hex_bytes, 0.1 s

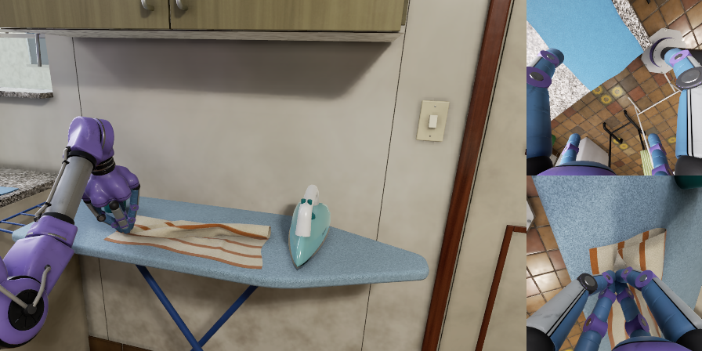R -361 423 882, 10 95 30, 91 -20 36, 0, tips 0 -9 181, 14 1 181, 2 9 183, -8 1 183. L -1113 146 858, 0 100 0, 99 0 -12, 195, tips 0 110 179, 110 0 179, 0 -110 179, -110 0 179. Camera 1345, 1 30 96, 100 -3 0

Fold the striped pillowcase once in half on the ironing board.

7F37EE815802808829FFF8008008008008008008008008008008008007FF7FF800800800800000800800800800800800800800800800800800
